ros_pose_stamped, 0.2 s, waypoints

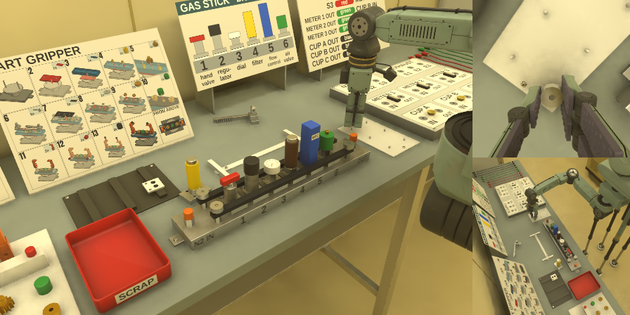R 669 -313 41, 0 0 -100, -63 77 0, 22. Base. Camera 96 460 526, 69 -47 -55, -58 -81 -4
pose: {position: {x: 0.6693, y: -0.3128, z: 0.0406}, orientation: {x: -0.336, y: 0.942, z: -0.002, w: 0.001}}
gripper: {position: 0.0220}
base: {forward: 0.0000, left: 0.0000, turn_left: 0.000}

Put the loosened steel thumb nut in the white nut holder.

pose: {position: {x: 0.6684, y: -0.3125, z: 0.0326}, orientation: {x: -0.336, y: 0.942, z: -0.002, w: 0.001}}
gripper: {position: 0.0127}
base: {forward: -0.0001, left: -0.0001, turn_left: 0.000}
